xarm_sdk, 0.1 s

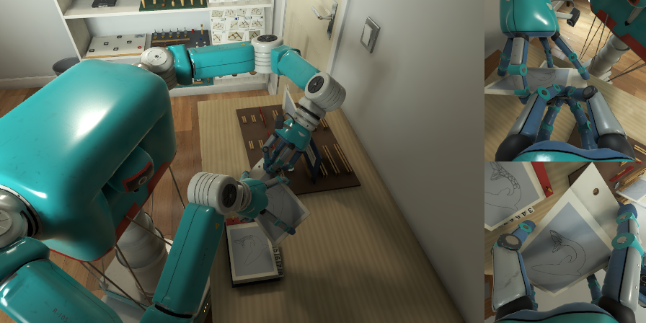R 447 41 960, 35 58 -73, 50 55 67, 111, tips 0 -63 123, 89 0 114, 0 62 123, -90 0 113. L 430 105 1001, -38 -59 -71, -87 -3 50, 2, tips 0 7 122, 7 0 123, 0 -9 123, -8 0 122. Base. Camera 526 -369 1549, -22 64 -74, 94 33 0
right.set_servo_cartesian([447.2, 41.1, 960.0, 137.4, -5.5, 142.9])
right.set_gripper_position(750)
right.move_thumb(0.0, -62.9, 123.1)
right.move_index(89.2, 0.0, 114.1)
right.move_middle(0.0, 61.7, 123.4)
right.move_ring(-90.5, 0.0, 113.3)
left.set_servo_cartesian([430.1, 104.6, 1000.6, 144.8, -30.0, -68.3])
left.set_gripper_position(16)
left.move_thumb(0.0, 7.1, 121.6)
left.move_index(7.4, 0.0, 122.8)
left.move_middle(0.0, -8.6, 122.7)
left.move_ring(-8.3, 0.0, 121.9)
base.move(0.0, 0.0, 0.0)

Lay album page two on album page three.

right.set_servo_cartesian([447.1, 40.9, 959.8, 137.4, -5.5, 142.9])
right.set_gripper_position(649)
right.move_thumb(0.0, -60.2, 123.9)
right.move_index(85.6, 0.0, 116.5)
right.move_middle(0.0, 54.9, 124.8)
right.move_ring(-86.6, 0.0, 116.2)
left.set_servo_cartesian([430.3, 104.9, 1001.0, 144.9, -30.2, -68.2])
left.set_gripper_position(0)
left.move_thumb(0.0, 1.6, 118.6)
left.move_index(-2.6, 0.0, 116.3)
left.move_middle(0.0, 1.4, 116.1)
left.move_ring(0.7, 0.0, 116.9)
base.move(-0.1, 0.0, 0.0)
